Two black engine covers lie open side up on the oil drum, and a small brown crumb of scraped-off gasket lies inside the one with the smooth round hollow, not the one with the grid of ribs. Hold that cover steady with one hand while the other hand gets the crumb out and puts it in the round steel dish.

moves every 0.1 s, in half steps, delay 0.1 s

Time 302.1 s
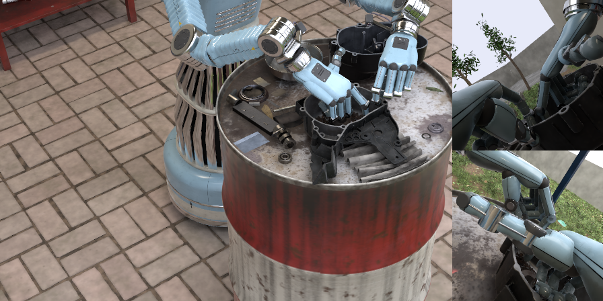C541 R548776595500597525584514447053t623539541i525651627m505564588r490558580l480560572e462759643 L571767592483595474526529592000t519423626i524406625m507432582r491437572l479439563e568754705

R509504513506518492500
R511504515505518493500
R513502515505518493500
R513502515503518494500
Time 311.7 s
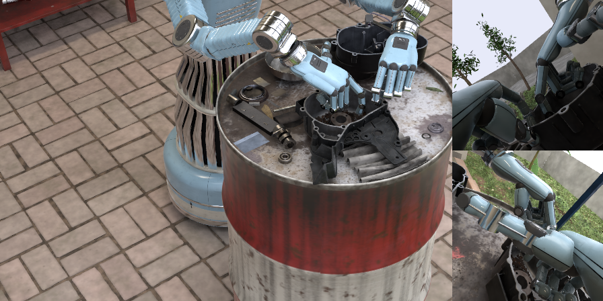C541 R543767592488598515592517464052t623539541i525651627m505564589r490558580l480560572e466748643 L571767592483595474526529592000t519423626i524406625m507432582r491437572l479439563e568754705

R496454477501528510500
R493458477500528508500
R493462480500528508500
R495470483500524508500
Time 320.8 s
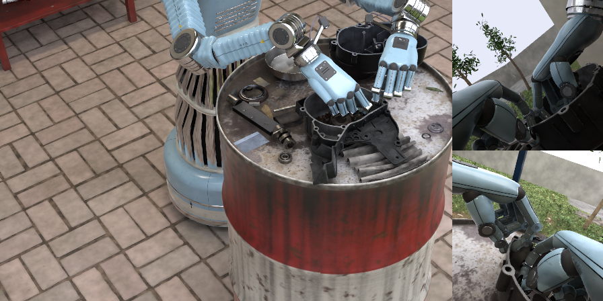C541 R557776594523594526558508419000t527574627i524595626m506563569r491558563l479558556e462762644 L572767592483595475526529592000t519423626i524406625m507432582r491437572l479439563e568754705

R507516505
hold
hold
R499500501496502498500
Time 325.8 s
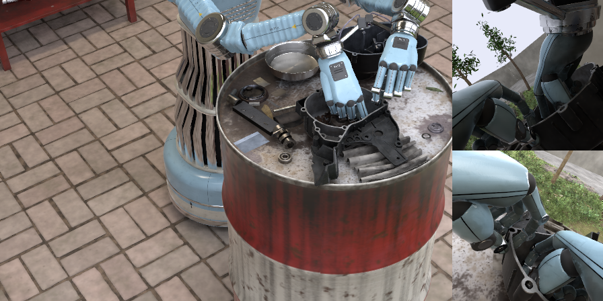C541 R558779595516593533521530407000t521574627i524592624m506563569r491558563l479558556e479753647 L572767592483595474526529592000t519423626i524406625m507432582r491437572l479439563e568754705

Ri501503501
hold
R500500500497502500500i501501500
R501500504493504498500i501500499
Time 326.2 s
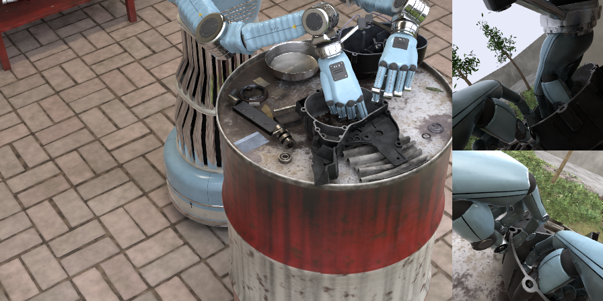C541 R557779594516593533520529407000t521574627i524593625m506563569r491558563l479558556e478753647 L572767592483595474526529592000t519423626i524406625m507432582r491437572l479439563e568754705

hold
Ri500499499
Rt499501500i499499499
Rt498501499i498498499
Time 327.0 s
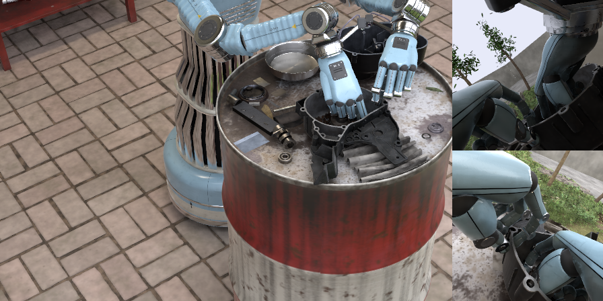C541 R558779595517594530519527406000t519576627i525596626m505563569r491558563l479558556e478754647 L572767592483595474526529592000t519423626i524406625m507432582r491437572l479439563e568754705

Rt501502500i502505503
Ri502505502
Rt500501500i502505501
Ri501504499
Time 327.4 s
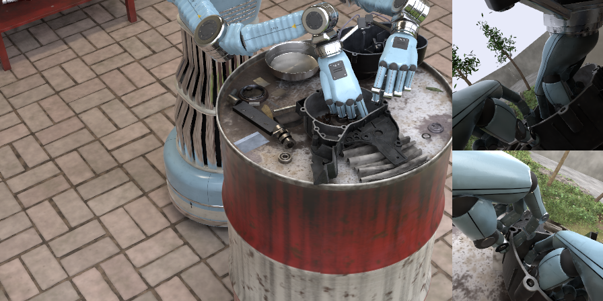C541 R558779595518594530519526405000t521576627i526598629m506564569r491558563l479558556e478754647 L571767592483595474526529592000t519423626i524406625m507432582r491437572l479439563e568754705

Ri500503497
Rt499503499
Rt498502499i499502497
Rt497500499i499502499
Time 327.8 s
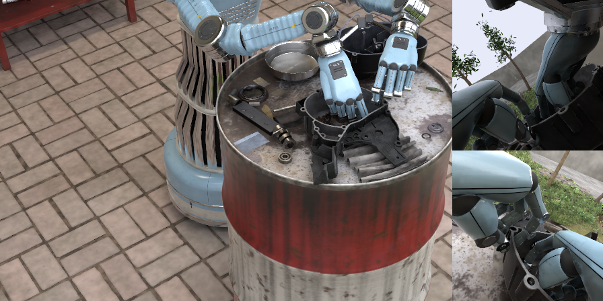C541 R558779595517594530519526405000t521578627i525597625m506564569r491558563l479558556e477755647 L572767592483595474526530592000t519422626i524406625m507432582r491437572l479439563e568754705

Rt496500499i499502501
R497500497t498500500i500502503
R497498503501500501500t500499500i501500502
R494498505501498501500i502499502
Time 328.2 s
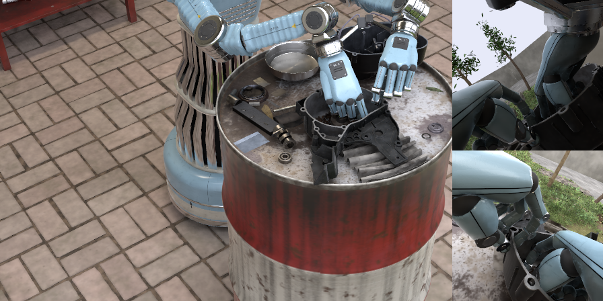C541 R558779595517594530519526405000t520577627i525598627m505563569r491558563l479558556e477755647 L572767592483595474526529592000t519422626i524406625m507432582r491437572l479439563e568754705

Ri502498502
hold
R500500503t500500501i500499500
Rt500501500i499500498
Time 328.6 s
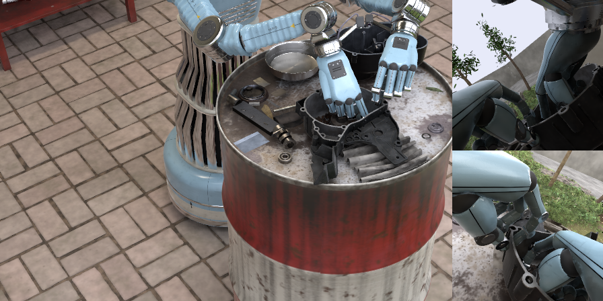C541 R557779596517594530520527406000t521578626i526596629m505562569r491558563l479558556e477755646 L572767592483595474526529592000t519423626i524406625m507432582r491437572l479439563e568754705

Rt499500500i498502497
Rt500503499i499501499
R500502500t499500500
R500502500t499499500
R500504500i501500501
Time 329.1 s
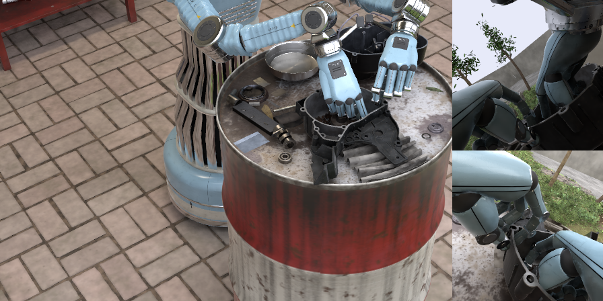C541 R557779596517594530520527406000t521578627i525597627m506563569r491558563l479558556e477755647 L571767592483595474526529592000t519423626i524406625m507432582r491437572l479439563e568754705

Rt498500500i501501502
Rt498502499i501503502
Rt499500500i501504503
Rt499502499i500505502
Rt500499501i499501500
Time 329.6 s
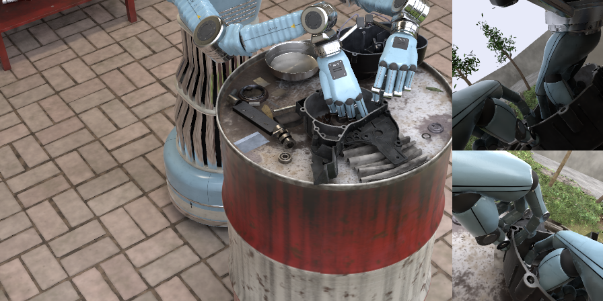C541 R557779596517594530520527406000t521579626i526597628m505563569r491558563l479558556e477755647 L571767592483595474526529592000t519423626i524406625m507432582r491437572l479439563e568754705

Rt499500500i498498497
R499504501t500502499i498497497
Ri498496497
Ri499496497
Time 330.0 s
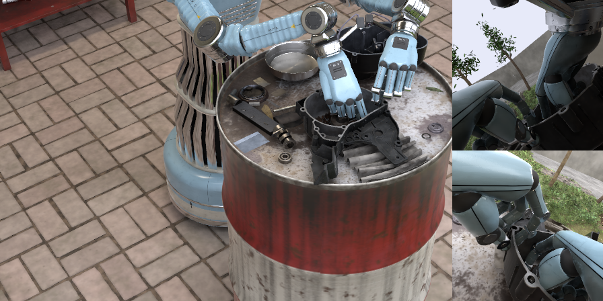C541 R558780596517594531520527406000t521581625i523595625m506563569r491558563l479558556e477755647 L572767592483595475526529592000t519423626i524406625m507432582r491437572l479439563e568754705

Rt499501500i500495499
hold
Ri501497502
Rt500502499i501501501
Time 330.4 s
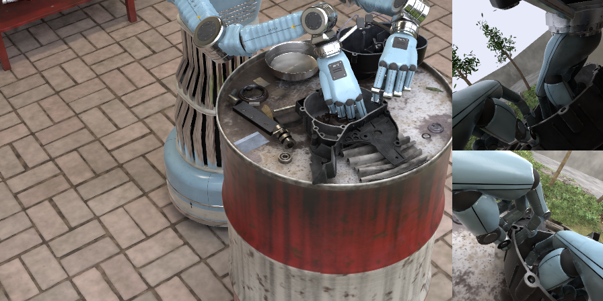C541 R557780596517594530520527406000t521579626i524593625m506563569r491558563l479558556e477755647 L571767592483595474526529592000t519423626i524406625m507432582r491437572l479439563e568754705

Rt500502499
Ri500502500
hold
Ri499502501
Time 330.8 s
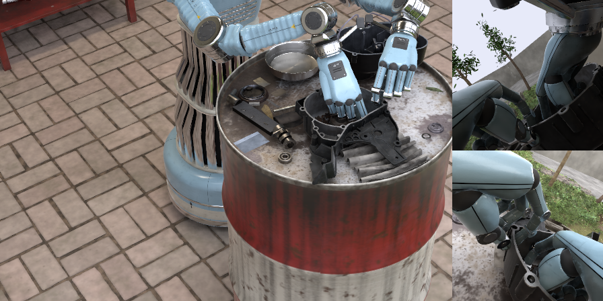C541 R557780596517594530520527406000t521580626i525594625m506563569r491558563l479558556e477755647 L571767592483595474526529592000t519423626i524406625m507432582r491437572l479439563e568754705

R499500501t499500500
Rt500505499i499497499
Rt499506498i499495497
Rt500506498i499492496
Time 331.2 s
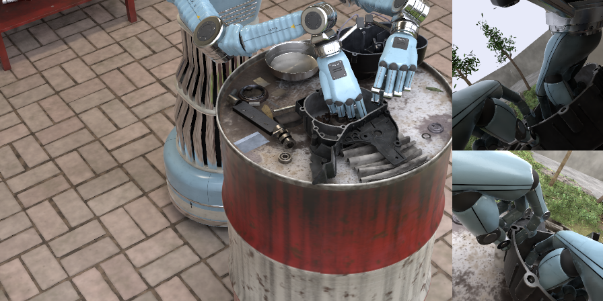C541 R557780596517594530520527406000t521582626i524594625m506563569r491558563l479558556e477755647 L571767592483595474526529592000t519423626i524406625m507432582r491437572l479439563e568754705

Ri500494497
Ri500497499
Ri500498500
hold
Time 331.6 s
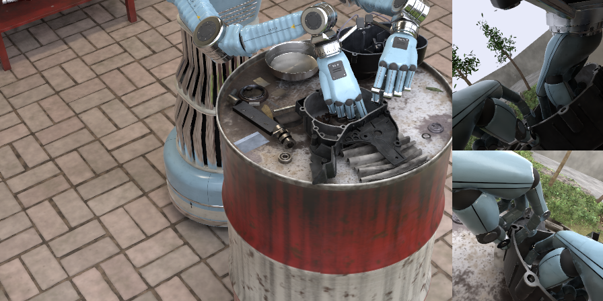C541 R557780596517594530520527406000t522582626i525594625m506563569r491558563l479558556e477755647 L571767592483595474526529592000t519423626i524406625m507432582r491437572l479439563e568754705

Ri499498500
R500500500
hold
hold
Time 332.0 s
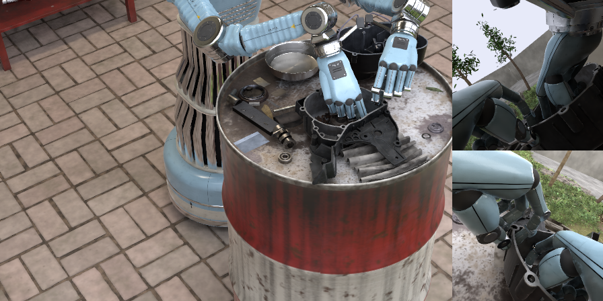C541 R557780596517594530520527406000t522582626i524594625m506563569r491558563l479558556e477755647 L571767592483595474526529592000t519423626i524406625m507432582r491437572l479439563e568754705

R500502500
hold
R499504501
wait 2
R500500500
R500496500
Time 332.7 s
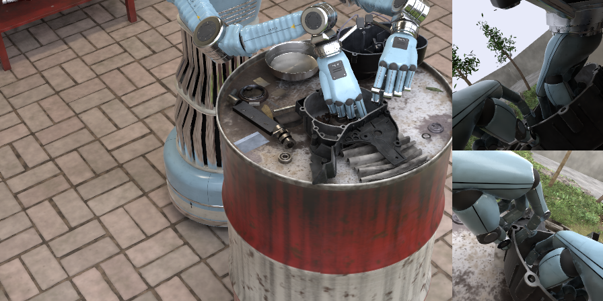C541 R557780596517594530520527406000t522582626i524594625m506563569r491558563l479558556e477755647 L571767592483595474526529592000t519423626i524406625m507432582r491437572l479439563e568754705

R499494499
R499492499
R497488497
R497488497
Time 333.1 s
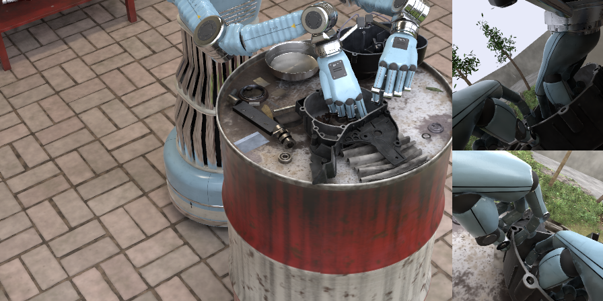C541 R557779595516594530520527406000t522582626i524595625m506563569r491558563l479558556e477754647 L571767592483595474526529592000t519423626i524406625m507432582r491437572l479439563e568754705

hold
hold
hold
hold
hold
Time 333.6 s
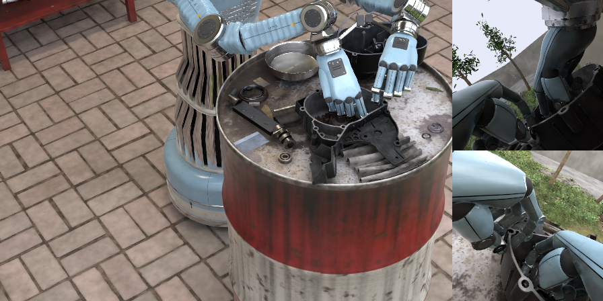C541 R557778595517594530520527406000t522582626i524595625m506563569r491558563l479558556e477754647 L571767592483595474526529592000t519423626i524406625m507432582r491437572l479439563e568754705

hold
R501498501
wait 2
R500500503
R499496501
R493472495499492501500e493478495
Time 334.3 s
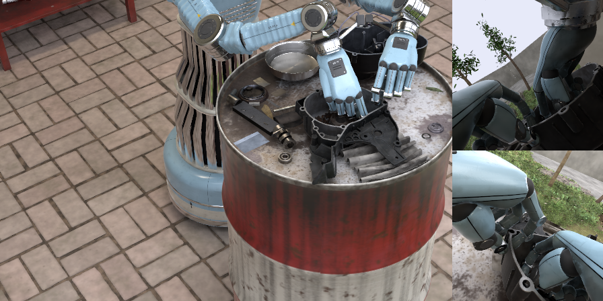C541 R557778595517594530520527406000t522582626i524595625m506563569r491558563l479558556e477753647 L571767592483595474526529592000t519423626i524406625m507432582r491437572l479439563e568754705

R489448488494484503500
R487444485493478504500
R488454487494474505500
R489462485495474507500
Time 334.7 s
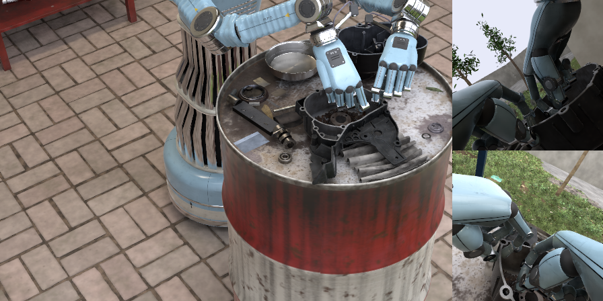C541 R554767592509596528534524409000t522582626i524595625m506563569r491558563l479558556e476746645 L571767592483595474526529592000t519423626i524406625m507432582r491437572l479439563e568754705

R491472487495474507500
R491478490497472506500
R491480490497472506500
R491482487497474505500
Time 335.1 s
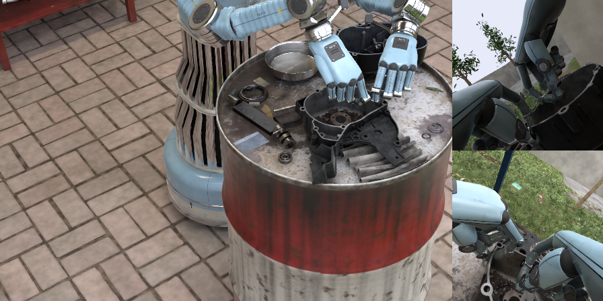C541 R551761589497596526553524419000t522582626i524595625m506563569r491558563l479558556e476741646 L571767592483595474526529592000t519423626i524406625m507432582r491437572l479439563e568754705

R492486488497474506500
R491488490498474507500
R491488490498474507500
R493490490497478506500
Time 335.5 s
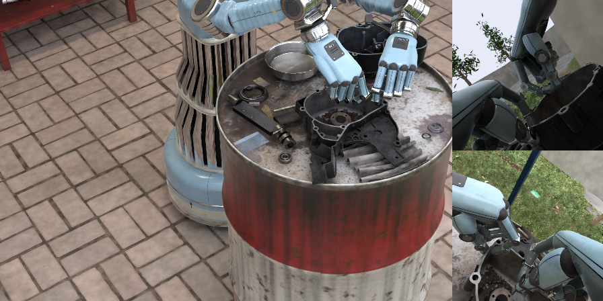C541 R549759586488596524565526429000t522582626i524595625m506563569r491558563l479558556e478735647 L571767592483595474526529592000t519423626i524406625m507432582r491437572l479439563e568754705

R496492493496484504500
R497496497497490503500
hold
hold
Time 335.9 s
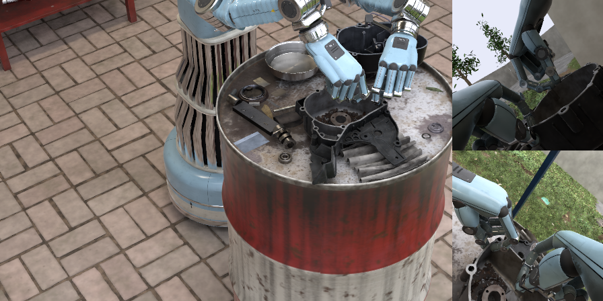C541 R548758585484596521571526434000t522582626i524595625m506563569r491558563l479558556e480733648 L571767592483595474526529592000t519423626i524406625m507432582r491437572l479439563e568754705

hold
Rt502493502i501503502
Rt502492502
Rt502492502
hold
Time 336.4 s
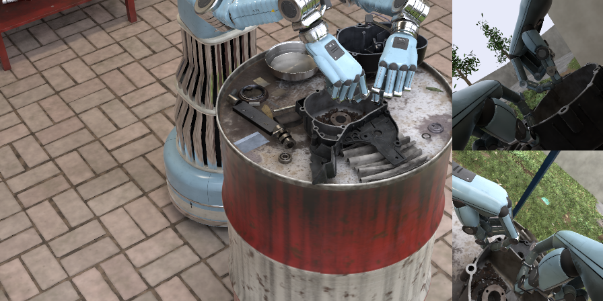C541 R548758585485596521571526434000t524576627i525597627m506563569r491558563l479558556e480733648 L571767592483595474526529592000t519423626i524406625m507432582r491437572l479439563e568754705

Rt500499500
hold
hold
hold
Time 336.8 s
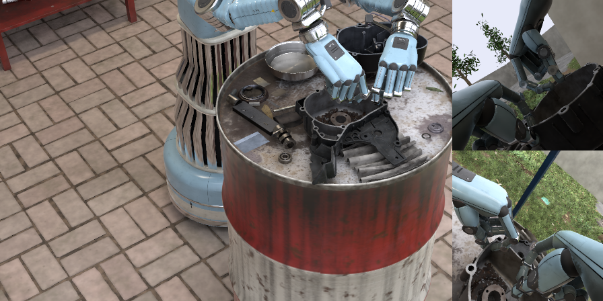C541 R548758585485596521571526434000t524574627i525597627m506563569r491558563l479558556e480733648 L571767592483595474526529592000t519423626i524406625m507432582r491437572l479439563e568754705

hold
Ri499495498
hold
Ri499495498
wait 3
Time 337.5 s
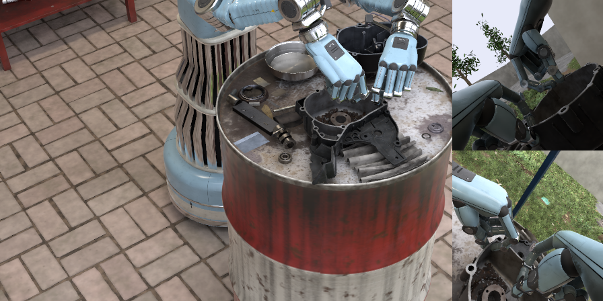C541 R548758585485596521571526434000t524574627i524592625m506563569r491558563l479558556e480733648 L571767592483595474526529592000t519423626i524406625m507432582r491437572l479439563e568754705

hold
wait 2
Ri501503501
hold
hold
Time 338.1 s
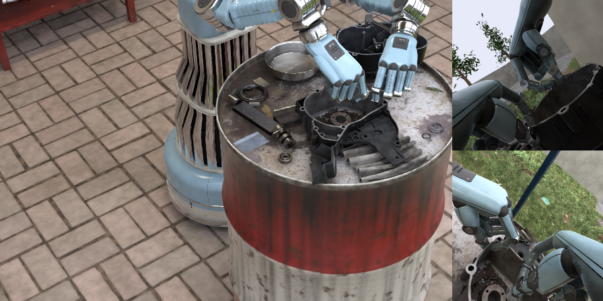C541 R548758585485596521571526434000t524574627i524593625m506563569r491558563l479558556e480733648 L571767592483595474526529592000t519423626i524406625m507432582r491437572l479439563e568754705

Ri500501500
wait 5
Rt500501500
hold
hold
hold
hold
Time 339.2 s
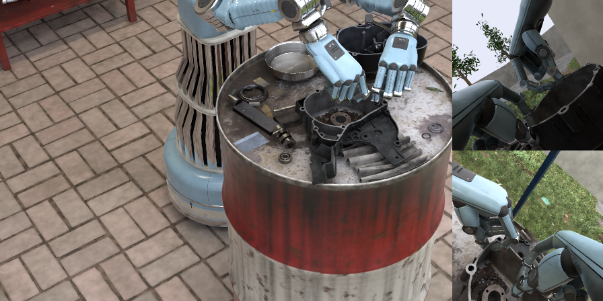C541 R548758585485596521571526434000t524575627i525595626m506563569r491558563l479558556e480733648 L571767592483595474526529592000t519423626i524406625m507432582r491437572l479439563e568754705

hold
hold
hold
hold
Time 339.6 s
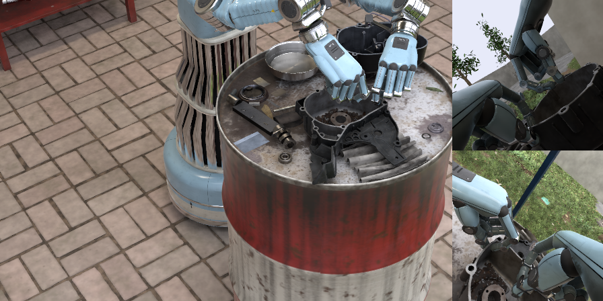C541 R548758585485596521571526434000t524575627i525595626m506563569r491558563l479558556e480733648 L571767592483595474526529592000t519423626i524406625m507432582r491437572l479439563e568754705

Rt499502499
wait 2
Rt499501500
Rt499501500
hold
Rt499500500
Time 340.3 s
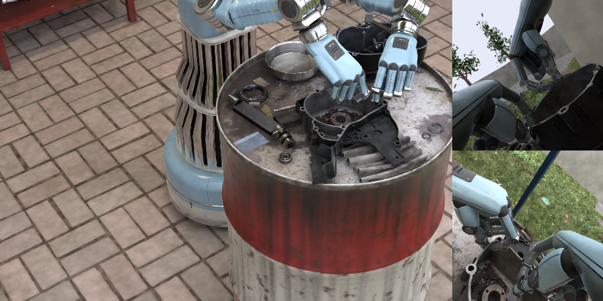C541 R548758585485596521571526434000t523577627i525595626m506563569r491558563l479558556e480733648 L571767592483595474526529592000t519423626i524406625m507432582r491437572l479439563e568754705

hold
hold
Rt500499500
hold
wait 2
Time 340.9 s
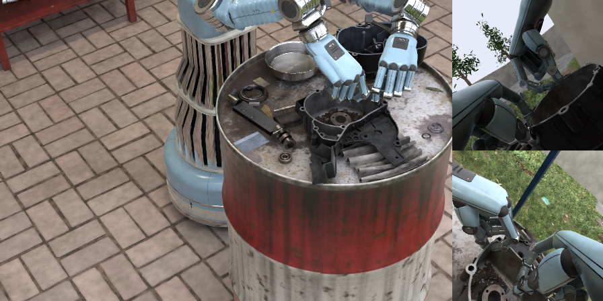C541 R548758585485596521571526434000t523576627i525595626m506563569r491558563l479558556e480733648 L571767592483595474526529592000t519423626i524406625m507432582r491437572l479439563e568754705

hold
hold
hold
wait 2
R501502504502508496500
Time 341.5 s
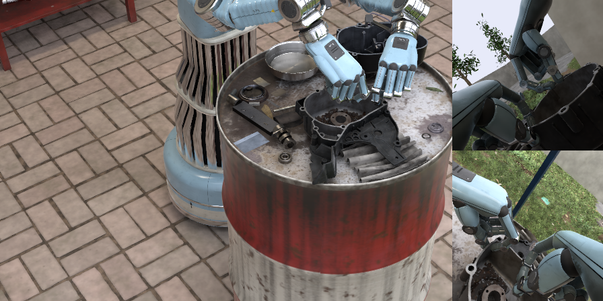C541 R548758585485596521571526434000t523576627i525595626m506563569r491558563l479558556e480733648 L571767592483595474526529592000t519423626i524406625m507432582r491437572l479439563e568754705

R505506509503518492500
R507508510502522490500
R506508513502522490500
R506508513503522489500
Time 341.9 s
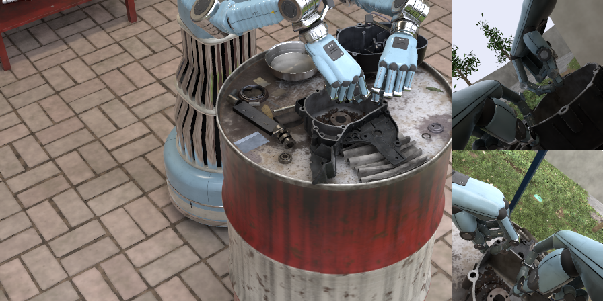C541 R550760587493597524563523426000t523576627i525595626m506563569r491558563l479558556e475740645 L571767592483595474526529592000t519423626i524406625m507432582r491437572l479439563e568754705

R508508512503522489500
R509508513503522489500
R508512515503520489500
R512530519502514493500
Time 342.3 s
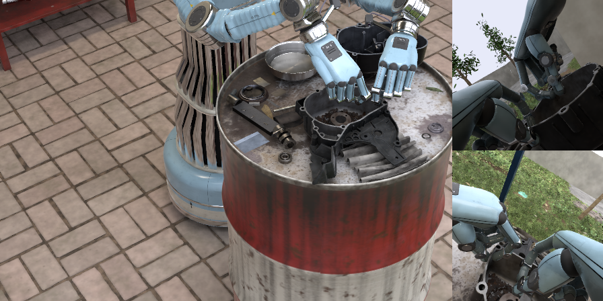C541 R553762590507596526550519416000t523576627i525595626m506563569r491558563l479558556e472746644 L571767592483595474526529592000t519423626i524406625m507432582r491437572l479439563e568754705

R517550522e493534498
R520560522e493536501
R516558518500500500500
R514546512
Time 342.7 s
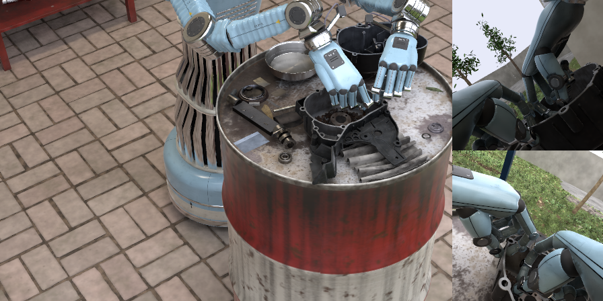C541 R556773594509596526548519414000t523576627i525595626m506563569r491558563l479558556e471754644 L571767592483595475526529592000t519423626i524406625m507432582r491437572l479439563e568754705

R510534508
R504516504
hold
hold
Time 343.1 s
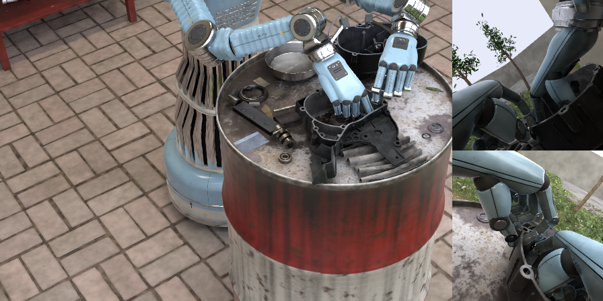C541 R558779595509596526548519414000t523576627i525595626m506563569r491558563l479558556e471756645 L571767592483595474526529592000t519423626i524406625m507432582r491437572l479439563e568754705

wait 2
R500498500
hold
R500498500
hold
Ri499500501
hold
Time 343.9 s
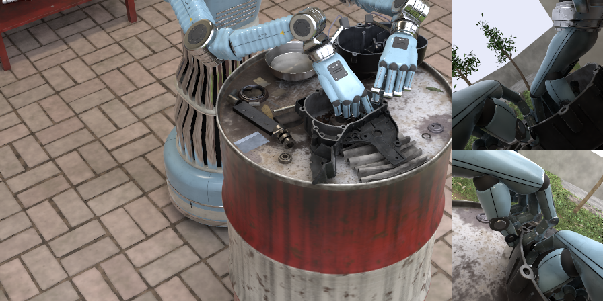C541 R558779595509596526548519414000t523576627i524595626m506563569r491558563l479558556e471756645 L571767592483595474526529592000t519423626i524406625m507432582r491437572l479439563e568754705

R499500501
R499502501499500499500
Ri501500499
R499502501499502499500
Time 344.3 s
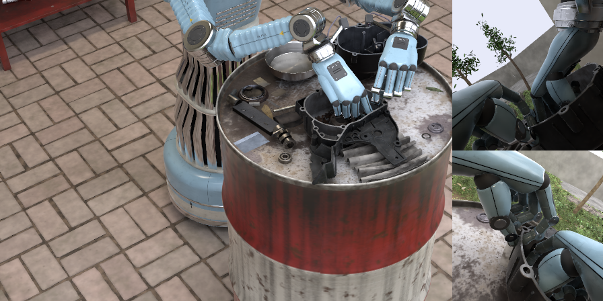C541 R558779595510596526548518414000t523576627i524595626m506563569r491558563l479558556e471757645 L571767592483595474526529592000t519423626i524406625m507432582r491437572l479439563e568754705

hold
R500500503499500499500
R501500501
Rt499500500
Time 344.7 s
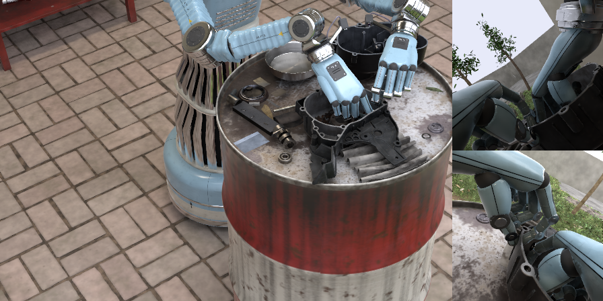C541 R558779595511596525548517414000t523576627i525595626m506563569r491558563l479558556e470758645 L571767592483595474526529592000t519423626i524406625m507432582r491437572l479439563e568754705

Rt499501500
Rt499503499
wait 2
Rt500502500
Rt500503499
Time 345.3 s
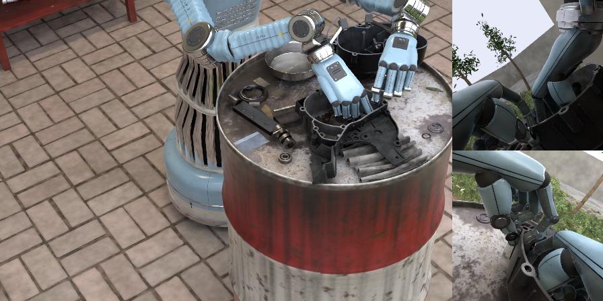C541 R558780595511596525548517414000t523579626i525595626m506563569r491558563l479558556e470758645 L571767592483595474526529592000t519423626i524406625m507432582r491437572l479439563e568754705

R499500501
Rt500502499
Rt500498501
R500500500502502496500t500497501
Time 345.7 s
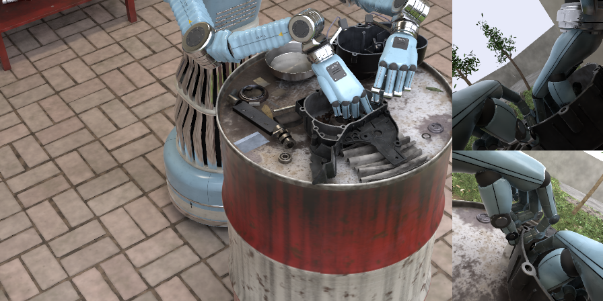C541 R558780595511596525548517414000t523579626i525595626m506563569r491558563l479558556e470758645 L571767592483595474526529592000t519423626i524406625m507432582r491437572l479439563e568754705

R497500500503502492500
R497500500505500493500t499499500
Rt499500500
Rt498502500
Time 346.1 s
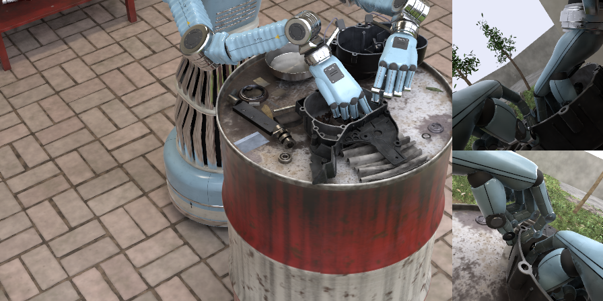C541 R558780595515595527548517414000t523578626i525595626m506563569r491558563l479558556e469759645 L571767592483595474526529592000t519423626i524406625m507432582r491437572l479439563e568754705

Rt498503499
hold
R499500501500502500500
R499502501500504500500
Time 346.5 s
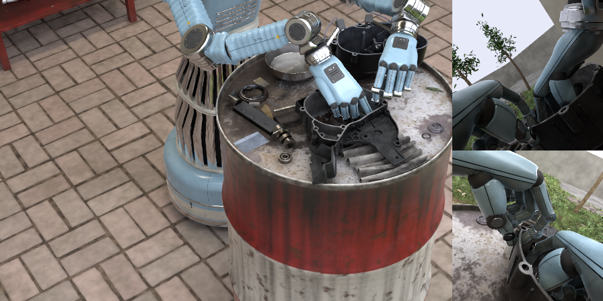C541 R558780595515595527548517414000t522580626i525595626m506563569r491558563l479558556e469759645 L571767592483595474526529592000t519423626i524406625m507432582r491437572l479439563e568754705

R500502500501504499500t500501500
R500502500
R499502501t501501500
hold
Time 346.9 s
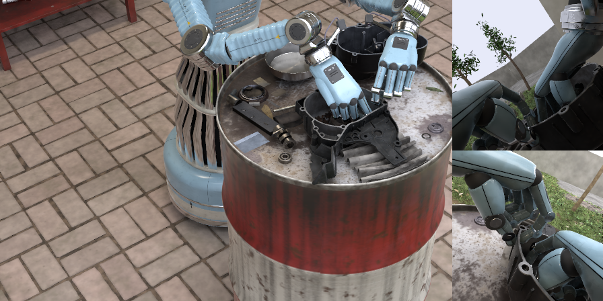C541 R558780595516595528546518413000t523580626i525595626m506563569r491558563l479558556e469759645 L571767592483595474526529592000t519423626i524406625m507432582r491437572l479439563e568754705

hold
hold
Rt500506499i499497499
Rt499507498
